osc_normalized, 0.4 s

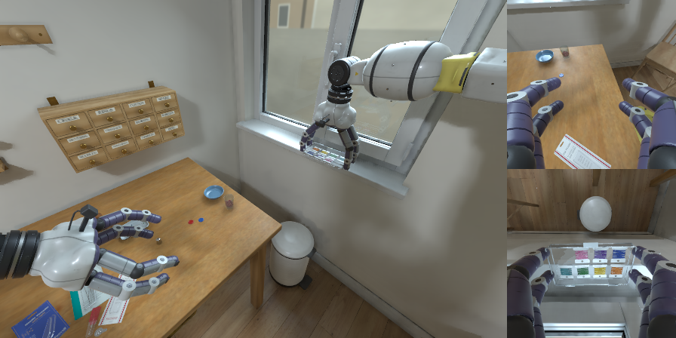R 864 -467 179, 4 -5 -100, 80 60 0, 184, tips 29 -106 236, 29 103 236, -29 104 236, -29 -105 235. L 522 197 146, 34 -71 -61, -90 -43 0, 136, tips 29 81 235, 29 -80 235, -29 -80 235, -29 81 235. Camera 159 -15 645, 80 -13 -59, -17 -99 0

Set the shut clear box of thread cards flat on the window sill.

[0.202, -0.274, -0.123, 0.001, -0.001, -0.037, -0.67, 0.000, 0.000, 0.000, 0.000, 0.000, 0.000, 0.000, 0.000, 0.000, 0.000, 0.000, 0.000, -0.001, 0.003, 0.000, 0.000, 0.000, 0.000, -0.35, 0.000, 0.000, 0.000, 0.000, 0.000, 0.000, 0.000, 0.000, 0.000, 0.000, 0.000, 0.000]
